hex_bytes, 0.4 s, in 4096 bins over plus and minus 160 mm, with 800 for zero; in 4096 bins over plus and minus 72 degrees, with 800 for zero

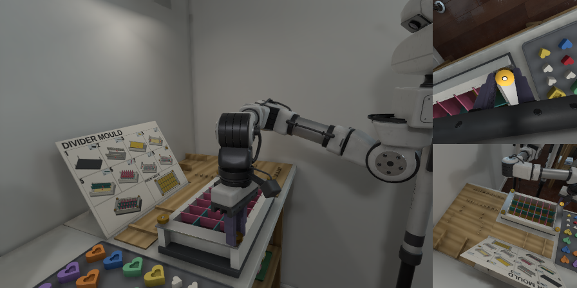R 33 306 440, -1 100 0, -58 0 -82, 29. Base. Camera 397, -1 24 97, 100 3 0

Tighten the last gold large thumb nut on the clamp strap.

7FD7FB8037F9803CE8CF4800800800
